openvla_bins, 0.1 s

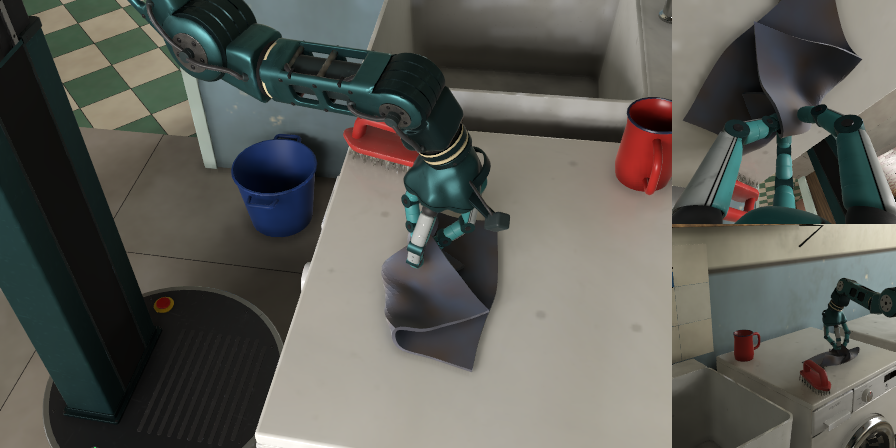R 116 26 1015, -14 71 69, -99 -5 -14, 14, tips 0 -9 152, 24 14 153, -8 4 150. Camera 807, -7 -71 -70

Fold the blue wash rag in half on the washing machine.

123 129 130 128 124 134 0 128 128 128 128 128 128 128 128 128
